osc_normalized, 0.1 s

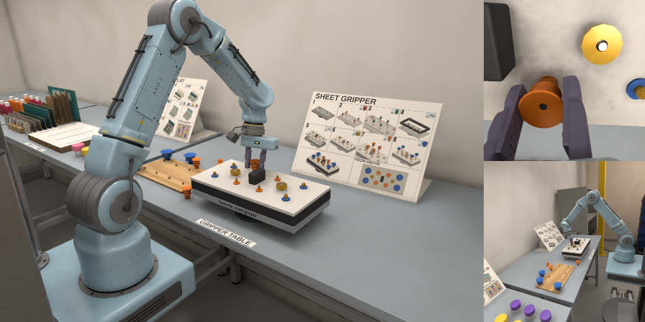R 510 1 969, -23 -3 -97, -26 97 4, 32. Base. Camera -243 -644 1370, 69 62 -37, 66 -75 -4

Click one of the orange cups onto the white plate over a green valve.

[-0.001, 0.000, -0.006, -0.005, -0.005, 0.004, -0.32, 0.000, 0.000, 0.000]
